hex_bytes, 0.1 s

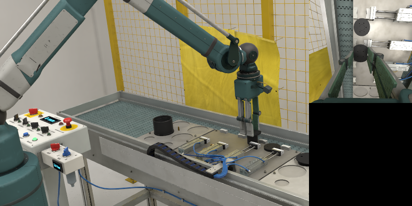R 313 682 1667, 0 100 0, -73 0 -68, 51. Camera 753, -4 31 95, 99 12 0

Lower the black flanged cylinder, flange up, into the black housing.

8008007BB800800800BF3
